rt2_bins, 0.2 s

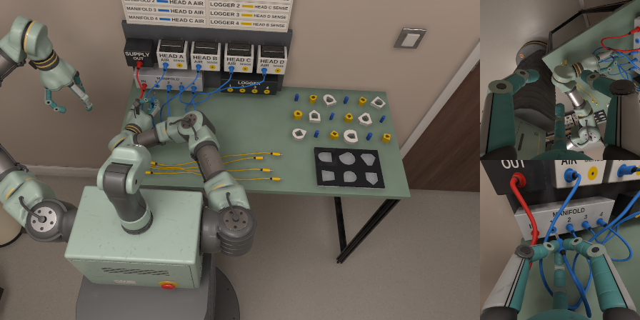R 617 113 953, 97 -21 -15, -26 -79 -55, 8, tips 0 -9 146, 12 6 146, -11 6 146. L 420 266 1169, 0 -17 -98, 100 1 -1, 74, tips 0 45 147, 39 -23 147, -39 -22 146. Base. Camera -296 -199 2035, 53 -2 -85, 4 -100 5

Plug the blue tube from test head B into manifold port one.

0 142 130 119 128 128 128 255 128 128 128 128 128 128 128 128 128 128 128 128 128 128 128 121 128 128 128 128 128 128 128 128 128 128 128 128
